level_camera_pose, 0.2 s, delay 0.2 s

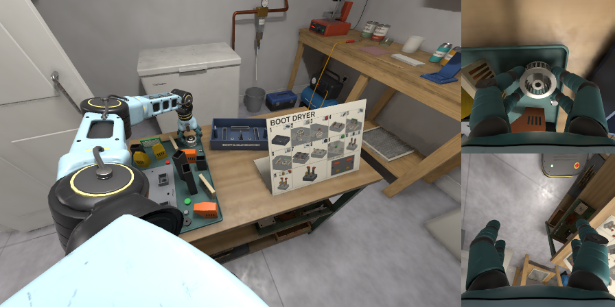R 414 290 -10, 0 100 0, -74 0 67, 112, tips 19 -66 131, 19 66 131, -19 66 131, -19 -66 131. L -195 569 601, 0 100 0, 97 0 26, 39, tips 19 27 130, 19 -27 131, -19 -27 131, -19 26 130. Base. Head 42 48. Camera 603, 0 75 67, 100 0 0
R604572248500600500426500567112t500500500i500500500m500500500r500500500 L451642400500600500597500526039t500500500i500500500m500500500r500500500 B500500500 E500500

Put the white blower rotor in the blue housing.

R603572248500600500426500567112 L453625399500600500598500519024t500487497i500520494m500520494r500482494
